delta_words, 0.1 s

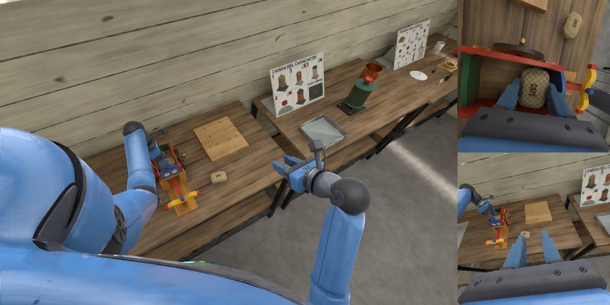R 160 526 329, -40 57 72, 87 0 49, 33. L -291 808 508, 33 94 -5, 47 -21 -85, 54. Base. Head 21 55. Camera 941, 0 82 57, 100 0 0

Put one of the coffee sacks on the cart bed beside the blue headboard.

R right 0 L down 10 near 1 tipaway 0 close 10 B500500500
